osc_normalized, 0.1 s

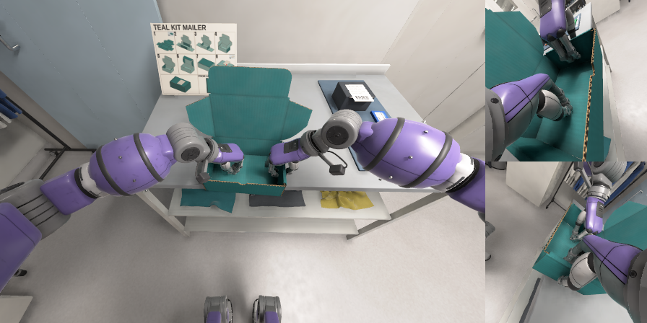R 438 -116 864, 7 -6 -100, 17 98 -5, 13, tips 15 30 124, 23 57 124, 6 59 124, -11 43 54. L 460 35 837, 5 2 -100, -50 87 -1, 0, tips 15 -46 123, 21 -51 124, 5 -47 123, -10 -43 56. Base. Head 0 54. Camera 149 0 1327, 58 0 -81, 0 -100 0

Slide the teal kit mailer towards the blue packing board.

[0.000, 0.000, 0.000, 0.000, 0.000, 0.000, 0.41, 0.000, 0.000, 0.000, 0.000, 0.007, 0.000, 0.000, 0.007, 0.000, 0.006, -0.007, 0.037, 0.000, 0.000, 0.000, 0.000, 0.000, 0.000, 1.00, 0.000, 0.000, 0.000, 0.000, 0.000, 0.000, 0.000, 0.000, 0.000, 0.000, 0.000, 0.000, 0.000, 0.000, 0.000, 0.000, 0.000]
